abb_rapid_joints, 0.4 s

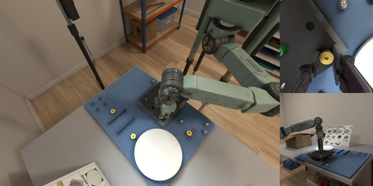R joints -61 94 76 114 80 101 163, 661 26 85, 0 0 -100, 62 78 0, 22. Torso joints 555. Base. Camera 894 138 666, -34 -40 -85, -71 70 -4
MoveAbsJ [-60.5,93.7,75.9,114.3,80.5,101.3,163.3], vmax, fine, tool0;
g_MoveTo 22.4;
Set_torso [554.6];
Set_base [0.0,0.0,0.0];

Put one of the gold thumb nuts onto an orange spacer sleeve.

MoveAbsJ [-60.6,94.2,76.4,114.3,80.3,100.7,154.9], vmax, fine, tool0;
g_MoveTo 36.6;
Set_base [0.1,0.0,0.0];
